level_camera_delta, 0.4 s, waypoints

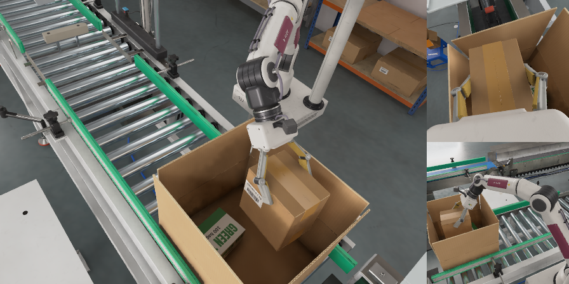R 236 645 446, 36 76 -54, -83 0 -56, 118. Camera 1001, 6 74 67, 100 -9 0

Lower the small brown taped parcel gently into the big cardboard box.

R528640471501490499494
